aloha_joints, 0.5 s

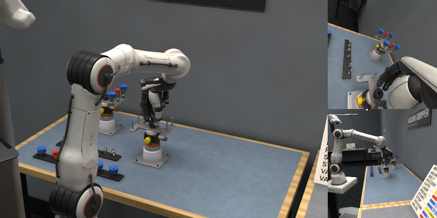R joints -15 7 100 19 68 -96, 546 260 174, 1 -1 -100, 25 97 0, 34, tips 21 39 176, 34 94 178, 9 94 178, -14 57 94, -30 56 84. Torso joints 405. Camera -455 -955 917, 60 69 -41, 76 -65 1
[-0.263, 0.126, 1.746, 0.326, 1.192, -1.671, 0.25, 0.021, 0.039, 0.176, 0.034, 0.094, 0.178, 0.009, 0.094, 0.178, -0.014, 0.057, 0.094, -0.030, 0.056, 0.084, 0.405]

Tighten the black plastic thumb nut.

[-0.245, 0.187, 1.695, 0.317, 1.312, -1.854, 0.25, 0.020, 0.039, 0.176, 0.034, 0.094, 0.178, 0.009, 0.095, 0.178, -0.014, 0.058, 0.093, -0.031, 0.056, 0.084, 0.405]
